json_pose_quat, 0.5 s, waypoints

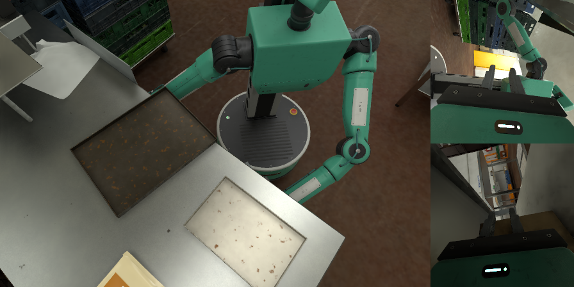R 461 -866 652, 100 3 -4, -4 1 -100, 30. L 402 -200 659, -89 -44 12, 13 2 99, 30. Camera 807 -354 1710, -45 3 -89, 9 100 -1
{"right": {"position": [0.461, -0.866, 0.652], "rotation": [0.498, -0.516, 0.506, -0.479], "gripper": 0.030}, "left": {"position": [0.402, -0.200, 0.659], "rotation": [0.628, 0.571, -0.337, -0.407], "gripper": 0.030}}

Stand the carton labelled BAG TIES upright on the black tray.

{"right": {"position": [0.462, -0.830, 0.634], "rotation": [0.475, -0.545, 0.553, -0.414]}, "left": {"position": [0.401, -0.199, 0.658], "rotation": [0.625, 0.575, -0.343, -0.402]}}
